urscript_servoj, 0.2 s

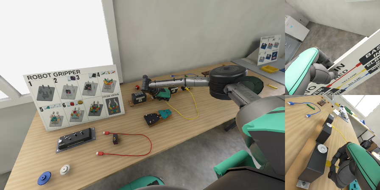R joints 82 43 -106 83 51 -103 145, 501 -365 29, 4 -21 -98, -13 -97 21, 0, tips 16 39 107, 19 51 108, 7 45 63, -10 43 56, -22 42 51. L joints 97 140 -56 113 86 -100 32, 103 623 380, -7 -14 -99, -45 -88 15, 0, tips 14 -38 125, 19 -51 125, 4 -51 124, -13 -50 121, -27 -54 109. Torso joints 295. Base. Camera 110 -32 534, 66 -29 -69, -38 -93 3
servoj([1.4306, 0.7563, -1.8474, 1.4553, 0.8917, -1.7913, 2.5338]) # right
rq_move(255) # right
set_thumb([0.016, 0.039, 0.107]) # right
set_index([0.019, 0.051, 0.108]) # right
set_middle([0.007, 0.045, 0.063]) # right
set_ring([-0.010, 0.043, 0.056]) # right
set_little([-0.022, 0.042, 0.051]) # right
servoj([1.6902, 2.4456, -0.9775, 1.9644, 1.4970, -1.7478, 0.5600]) # left
rq_move(255) # left
set_thumb([0.014, -0.038, 0.125]) # left
set_index([0.019, -0.051, 0.125]) # left
set_middle([0.004, -0.051, 0.124]) # left
set_ring([-0.013, -0.050, 0.121]) # left
set_little([-0.027, -0.054, 0.109]) # left
set_torso([0.295])
set_base([0.000, 0.000, 0.0000])

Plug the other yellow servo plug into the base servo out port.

servoj([1.4302, 0.7426, -1.8445, 1.4313, 0.8916, -1.7845, 2.5242]) # right
set_thumb([0.020, 0.055, 0.096]) # right
set_index([0.023, 0.036, 0.097]) # right
set_little([-0.021, 0.042, 0.051]) # right
servoj([1.6862, 2.4406, -0.9747, 1.9631, 1.4966, -1.7496, 0.5636]) # left
set_thumb([0.017, -0.056, 0.118]) # left
set_index([0.019, -0.038, 0.119]) # left
set_middle([0.004, -0.048, 0.122]) # left
set_ring([-0.012, -0.048, 0.121]) # left
set_base([0.000, 0.000, 0.0001])
